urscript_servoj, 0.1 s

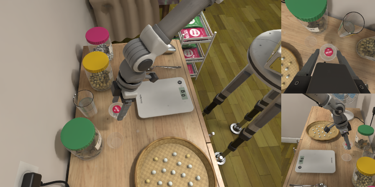R joints -52 64 11 64 -16 34 9, 401 597 92, 18 28 -94, 84 -54 0, 60. Torso joints 357. Camera 160 756 629, 35 -40 -85, -77 -64 -1
servoj([-0.9059, 1.1173, 0.1874, 1.1199, -0.2813, 0.5854, 0.1650])
rq_move(64)
set_torso([0.357])

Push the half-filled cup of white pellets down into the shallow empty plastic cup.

servoj([-0.9719, 1.1849, 0.1981, 0.9852, -0.2865, 0.6476, 0.1591])
rq_move(77)
